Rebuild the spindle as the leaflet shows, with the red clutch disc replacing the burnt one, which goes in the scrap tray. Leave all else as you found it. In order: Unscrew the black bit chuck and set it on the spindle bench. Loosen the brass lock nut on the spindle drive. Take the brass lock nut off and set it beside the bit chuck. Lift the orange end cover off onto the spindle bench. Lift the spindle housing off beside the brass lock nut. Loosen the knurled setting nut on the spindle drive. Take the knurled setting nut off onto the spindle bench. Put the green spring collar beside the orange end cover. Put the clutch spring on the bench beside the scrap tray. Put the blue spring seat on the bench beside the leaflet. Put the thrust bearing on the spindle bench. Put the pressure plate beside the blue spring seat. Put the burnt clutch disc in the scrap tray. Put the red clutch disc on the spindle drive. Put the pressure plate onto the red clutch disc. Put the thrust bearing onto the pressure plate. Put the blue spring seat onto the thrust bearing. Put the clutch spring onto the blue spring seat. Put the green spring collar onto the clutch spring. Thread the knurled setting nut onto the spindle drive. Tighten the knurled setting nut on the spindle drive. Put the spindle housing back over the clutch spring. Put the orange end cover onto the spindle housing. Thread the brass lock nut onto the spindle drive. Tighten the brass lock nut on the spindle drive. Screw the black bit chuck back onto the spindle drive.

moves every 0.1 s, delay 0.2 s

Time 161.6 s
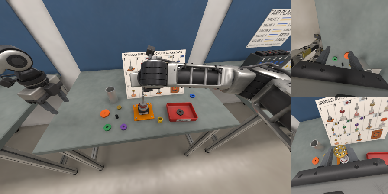C546 R495570340485564575598500520041e575543302 L406586315500600500510500599058e372525252 E500546

R499504499
R499504500
R500504500499500500500
R501504500
hold
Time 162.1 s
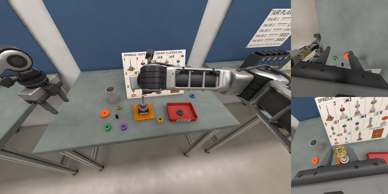C546 R494572340485564575598500520041e575544301 L406586315500600500510500599058e372525252 E500546

R500501500
hold
hold
hold
R501512500
R501523500
